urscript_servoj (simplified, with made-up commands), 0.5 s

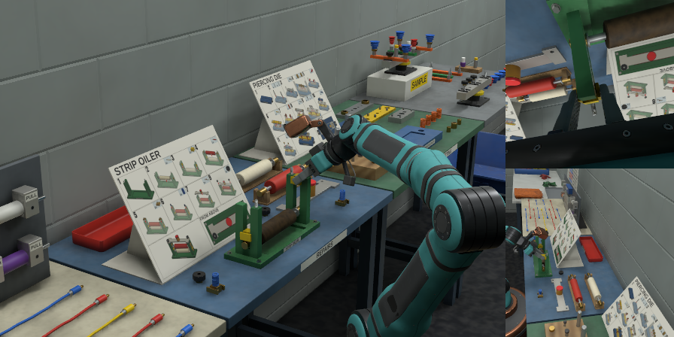R joints 57 -42 137 39 53 -57, 322 -198 964, 72 -19 -67, 25 97 0, 30. Base. Camera -169 1783 1724, 28 -90 -34, -95 -30 0
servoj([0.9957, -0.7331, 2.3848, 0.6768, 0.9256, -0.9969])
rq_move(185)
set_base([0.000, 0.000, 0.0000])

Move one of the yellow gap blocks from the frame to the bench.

servoj([1.1661, -0.7696, 2.3166, 0.7139, 1.1153, -1.0744])
rq_move(255)
